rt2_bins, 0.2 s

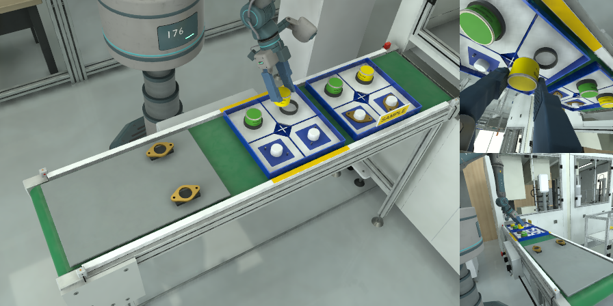R 504 165 100, 52 15 -84, -21 98 5, 48. Camera 1166 -608 1030, -48 40 -78, 60 80 4

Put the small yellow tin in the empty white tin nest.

0 127 144 117 127 128 140 154
